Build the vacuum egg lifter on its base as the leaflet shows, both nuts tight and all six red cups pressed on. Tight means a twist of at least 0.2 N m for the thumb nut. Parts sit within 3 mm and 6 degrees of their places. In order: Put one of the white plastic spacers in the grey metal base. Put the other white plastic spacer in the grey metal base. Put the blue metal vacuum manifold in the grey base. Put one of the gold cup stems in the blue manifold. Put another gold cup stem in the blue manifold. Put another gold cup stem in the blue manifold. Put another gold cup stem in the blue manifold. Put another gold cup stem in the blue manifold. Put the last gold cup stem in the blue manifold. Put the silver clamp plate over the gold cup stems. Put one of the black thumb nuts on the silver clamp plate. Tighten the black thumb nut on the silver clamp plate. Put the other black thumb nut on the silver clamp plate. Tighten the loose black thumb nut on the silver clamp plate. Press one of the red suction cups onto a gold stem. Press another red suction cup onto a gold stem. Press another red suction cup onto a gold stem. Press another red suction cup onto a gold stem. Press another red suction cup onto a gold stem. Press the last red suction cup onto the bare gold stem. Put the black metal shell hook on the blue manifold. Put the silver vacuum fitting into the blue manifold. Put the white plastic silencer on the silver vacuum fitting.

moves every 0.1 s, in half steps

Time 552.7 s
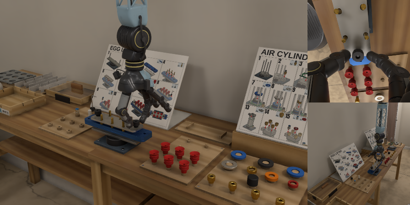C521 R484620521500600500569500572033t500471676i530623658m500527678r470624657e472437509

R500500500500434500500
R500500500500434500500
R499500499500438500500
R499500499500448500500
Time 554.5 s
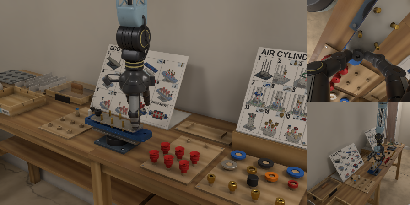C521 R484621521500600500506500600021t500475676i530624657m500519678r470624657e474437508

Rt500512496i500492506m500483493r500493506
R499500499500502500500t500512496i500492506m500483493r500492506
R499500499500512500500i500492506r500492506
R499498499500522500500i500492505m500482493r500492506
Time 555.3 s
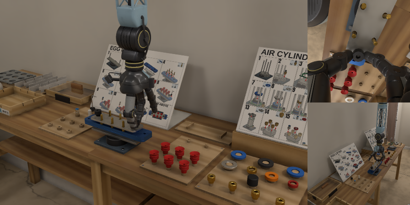C521 R484621520500600500537500593019t500477675i530605671m500519678r470605672e473437509

R500498500500550500500i500493504
R500498500500550500500r500496502
R500498500500550500500i500496503r500497501
R500498500500550500500i500496502r500497501
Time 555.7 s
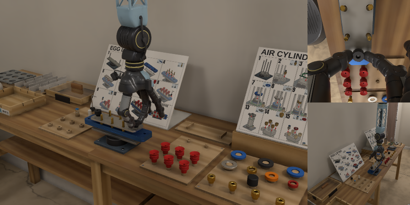C521 R484621520500600500569500573019t500477675i530598675m500519678r470599675e473437509

R500498500500548500500r500497501
R499498501500544500500r500497501
R499498501500538500500
R499498501500530500500
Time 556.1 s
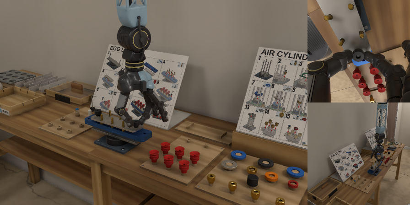C521 R484621520500600500589500546019t500477675i530595676m500519678r470595676e472437510

R499498501501524501500
R499498501501518501500
hold
hold
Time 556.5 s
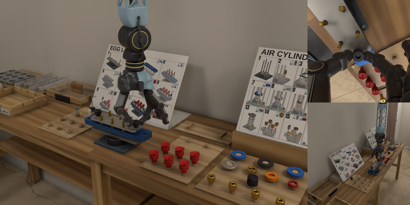C521 R484621520500600500594500534019t500477675i530595676m500519678r470595676e473437509

Rt500509497m500485494
Rt500504499m500494498
Rt500499500m500500501
Rm500501500
Rt500499500
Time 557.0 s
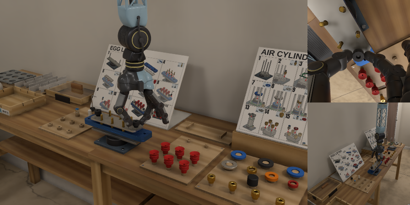C521 R484620520500600500594500534022t500475676i530595676m500521679r470595676e473437509

Rt500499500m500500499
Rt500498500m500501500
Rt500495500i500507497m500506500r500507497
Ri500516491m500507499r500518490
Rt500498500i500517490m500504500r500520488
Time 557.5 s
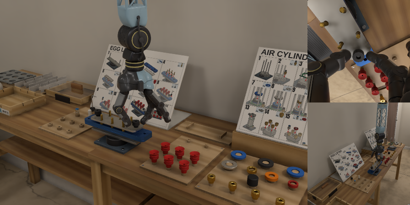C521 R484620521500600500594500534032t500471676i530605671m500527678r470607670e473437509

Ri500516490m500501500r500518488
R499500499500490500500i500512491r500513491
R499500499500478500500i500510492r500508493
R501500499500462500500i500508494r500505496
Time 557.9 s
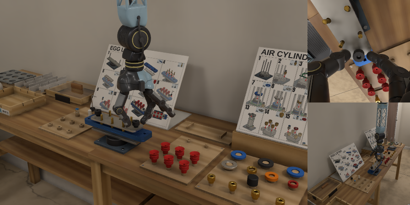C521 R484620520500600500589500545033t500471676i530621660m500527678r470622659e473437509

R501500499500448500500i500505497
R500500500500438500500i500502498
R500500500499432499500
R500500500499432499500
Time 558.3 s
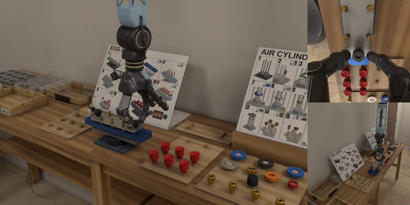C521 R484620520500600500559500581033t500471676i530624657m500527678r470625657e473437509

R500500500500432500500
R500500500500436500500
R500500500500442500500
R499498501500454500500
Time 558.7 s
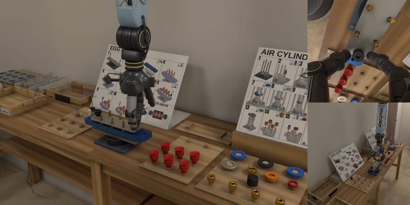C521 R484621520500600500522500598033t500471676i530625657m500527678r470625657e473437509

R500498500500466500500
R501498499500480500500
hold
hold
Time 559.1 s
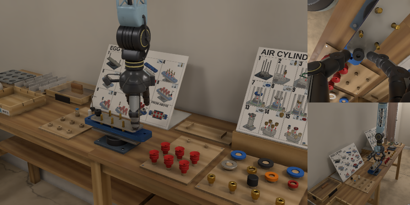C521 R484620520500600500505500600033t500471676i530625657m500527678r470625657e474436508

Rt500501500m500499500
Rt500505500m500495500
hold
Rt500505500m500495500
Rt500505500m500495500
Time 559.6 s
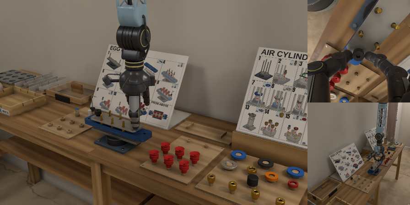C521 R484620520500600500505500600024t500475676i530625657m500522678r470625657e474437508

Rt500500499m500495500
Rt500503499i500499501m500494498
Rt500508497i500496504m500488495r500496503
Rt500513496i500493506m500483493r500492507
R500500500500508500500i500492506r500493506
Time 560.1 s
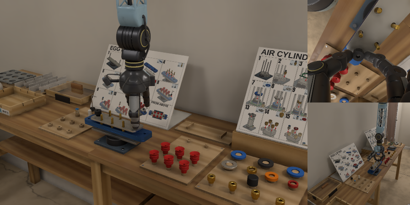C521 R484620520500600500506500600020t500476676i530620661m500520678r470620662e474437508

R500500500500518500500i500492506m500483494r500492506
R500500500500528500500i500492506r500491506
R500500500500538500500i500492505r500492505
R500500500500544500500i500492505r500492505
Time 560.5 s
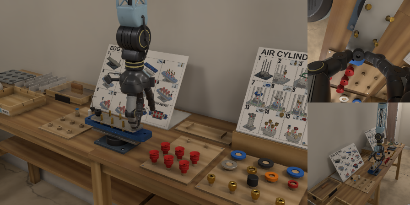C521 R484620520500600500529500596020t500477676i530609668m500520678r470609669e474437508

R500500500500548500500i500492505r500492505
R500500500500550500500i500492505r500492505
R500500500500550500500i500492504r500493503
R500500500500550500500i500492504r500496502
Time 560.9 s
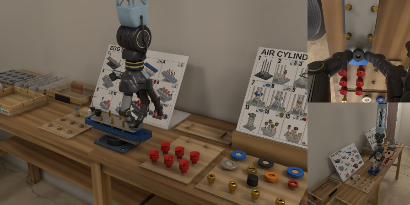C521 R484620520500600500562500579020t500477676i530600674m500520678r470599674e473437509

R499500501500550500500i500494503r500497501
R499500501500548500500i500496502r500496502
R499500501500546500500
R499500501500542500500
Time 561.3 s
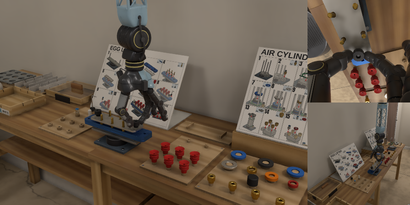C521 R484620520500600499585500552020t500477676i530595676m500520678r470596676e472437510

R500500500500536500500
R500500500500528500500
R500500503500520500500
R500500503500512500500
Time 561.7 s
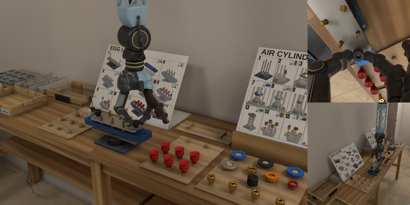C521 R484620520500600499593500536020t500477676i530595676m500520678r470595676e472437510

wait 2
Rt500507498m500490497
Rt500501500m500498500
Rt500499500m500501500
hold
Rt500499500
R500500500m500501500
Rt500496500m500504500
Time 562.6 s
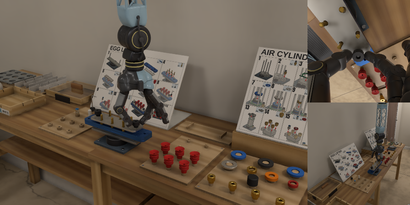C521 R484620521500600499594500534025t500474676i530595676m500522678r470595676e472437510

Rt500495500
Ri500502499m500503500r500502499
Rt500499500i500515492m500502500r500515492
R500500500500496500500i500520489r500520488
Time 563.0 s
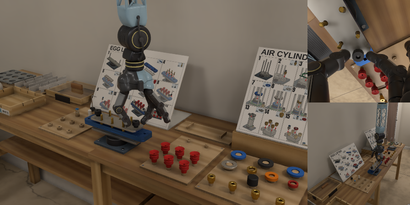C521 R484620521500600499594500534032t500470676i530604672m500526678r470604672e472437510

R500500500500486500500i500519488m500501500r500520487
R500500500500470500500i500515489r500515489
R499500499500452500500i500510492r500510492
R499502499500440500500i500506495
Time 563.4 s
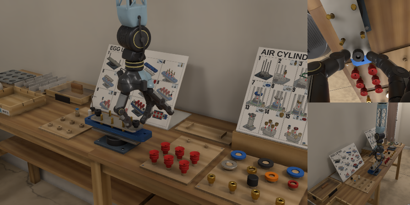C521 R484620521500600499581500558033t500470676i530622659m500526678r470622659e472437510

R500502500500436500500i500503497r500503497
R500500500500434500500
R500500500500432500500
R501500499500434500500
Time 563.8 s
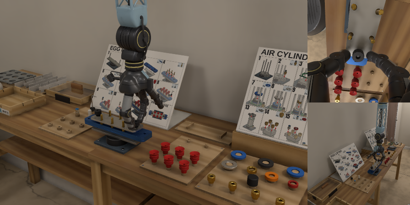C521 R484621521500600500543500590033t500470676i530624657m500526678r470624657e473437509

R501500499500438500500
R500500500500448500500
R500500500500460500500
R500500500500474500500
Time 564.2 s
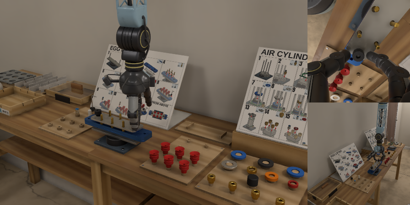C521 R484621520501600500508500600033t500470676i530624657m500526678r470624657e474437508

R500500500500488500500
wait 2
Rt500504500m500497500
Rt500506500m500494500
Rt500506500
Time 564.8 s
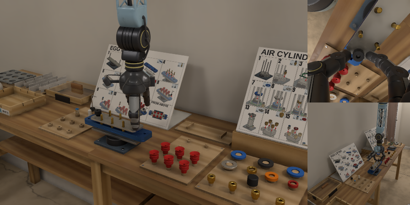C521 R484621520501600500506500600027t500473676i530624657m500524678r470624657e474437508

Rt500506500m500494500
Rt500501500m500494500
Rt500503499m500497499
Rt500507497i500496503m500490496r500496504
Rt500512495i500493506m500485493r500493506
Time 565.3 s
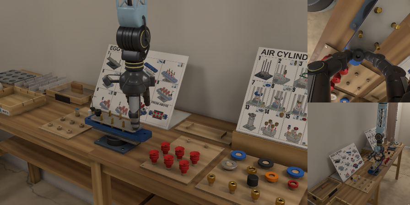C521 R484621520501600500506500600020t500476676i530623658m500520678r470624657e474437508

R500500500500502500500t500513495i500492506m500482492r500493506
R500498500500512500500i500492506m500482493r500492506
R500498500500522500500i500492506r500492506
R500498500500532500500i500492505r500492506
